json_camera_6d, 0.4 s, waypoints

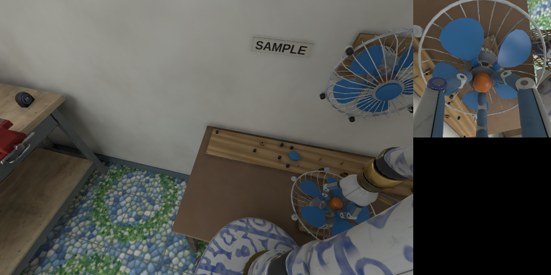R 436 216 629, 0 63 78, -92 31 -25, 43, tips 0 -29 146, 26 15 146, -26 15 146. Base. Camera 1547, 0 -63 -78
{"arm": {"position": [0.436, 0.216, 0.629], "rotation": [0.402, 0.715, -0.572, -0.916, 0.311, -0.254], "gripper": 0.043, "thumb": [0.000, -0.029, 0.146], "index": [0.026, 0.015, 0.146], "middle": [-0.026, 0.015, 0.146]}, "base": [0.000, 0.000, 0.000]}

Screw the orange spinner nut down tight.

{"arm": {"position": [0.435, 0.216, 0.629], "rotation": [0.765, 0.506, -0.399, -0.644, 0.597, -0.478], "gripper": 0.043, "thumb": [0.000, -0.029, 0.146], "index": [0.025, 0.015, 0.147], "middle": [-0.026, 0.015, 0.146]}, "base": [0.000, 0.000, 0.000]}
